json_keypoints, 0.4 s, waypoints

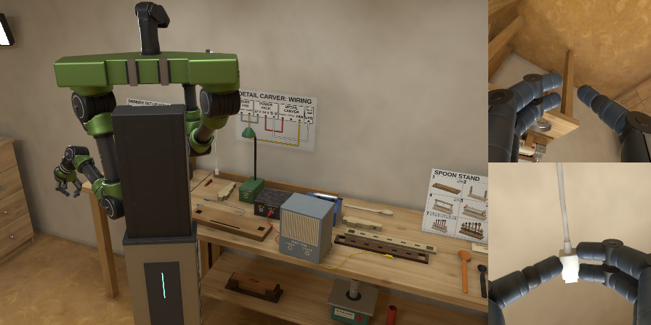R 601 -189 1622, 99 -12 -8, 12 99 0, 12, tips 0 -15 128, 12 14 130, -12 14 130. L 326 450 1087, 31 3 -95, -9 100 0, 15, tips 0 17 145, 12 -16 146, -12 -16 146. Base. Camera -1449 -216 2030, 91 -5 -42, -6 -100 0
{"right": {"points": [482.3, -174.6, 1632.0, 599.2, -204.2, 1621.9, 602.9, -172.9, 1621.8], "thumb": [0.0, -14.6, 127.7], "index": [11.5, 14.1, 130.4], "middle": [-11.5, 14.1, 130.4]}, "left": {"points": [289.1, 446.8, 1201.3, 324.7, 467.6, 1087.2, 327.9, 432.5, 1087.3], "thumb": [0.0, 16.6, 145.1], "index": [11.5, -15.9, 146.4], "middle": [-11.5, -15.6, 146.4]}, "base": [0.0, 0.0, 0.000]}

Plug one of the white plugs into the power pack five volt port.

{"right": {"points": [446.5, -146.2, 1623.0, 554.0, -199.8, 1614.5, 561.4, -181.2, 1614.5], "thumb": [0.0, -6.1, 123.5], "index": [11.5, 6.8, 126.9], "middle": [-11.5, 6.8, 126.7]}, "left": {"points": [289.0, 446.8, 1201.3, 324.6, 467.9, 1087.3, 327.8, 432.2, 1087.3], "thumb": [0.0, 16.8, 145.2], "index": [11.5, -15.6, 146.3], "middle": [-11.5, -16.1, 146.3]}, "base": [-0.1, -0.1, 0.000]}
